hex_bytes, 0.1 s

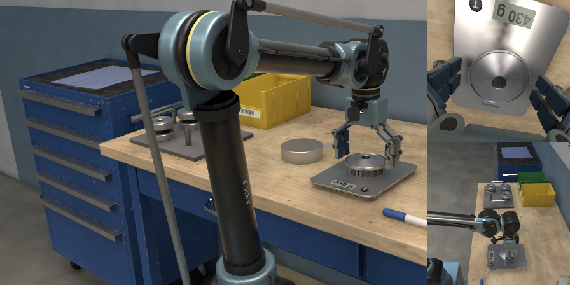R 314 527 1280, 0 100 0, -70 0 71, 120. Camera 570, -3 33 94, 100 9 0

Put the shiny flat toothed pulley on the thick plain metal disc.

80080080080080080000F
